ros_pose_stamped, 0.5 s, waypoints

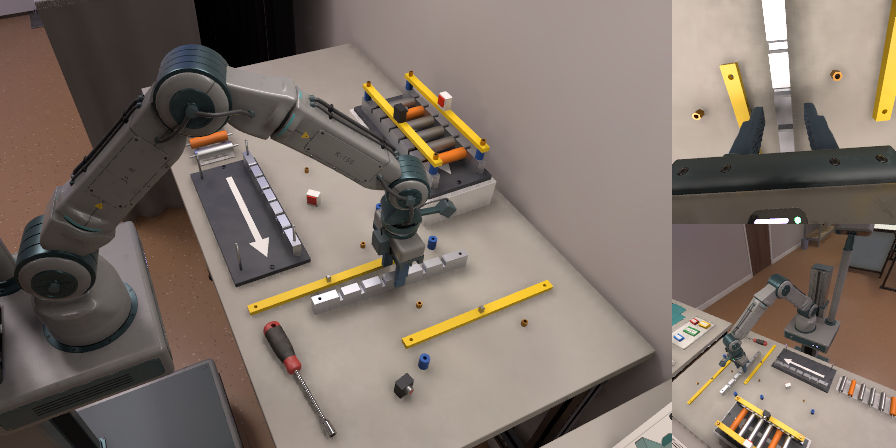R 603 -157 49, 0 0 -100, -4 -100 0, 42. Base. Camera 234 -697 843, 29 63 -72, 91 -41 1
pose: {position: {x: 0.6030, y: -0.1565, z: 0.0492}, orientation: {x: -1.000, y: 0.019, z: 0.002, w: 0.001}}
gripper: {position: 0.0418}
base: {forward: 0.0000, left: 0.0000, turn_left: 0.000}

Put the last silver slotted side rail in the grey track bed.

pose: {position: {x: 0.6029, y: -0.1565, z: 0.0256}, orientation: {x: -1.000, y: 0.023, z: -0.003, w: -0.001}}
base: {forward: 0.0001, left: 0.0000, turn_left: 0.000}
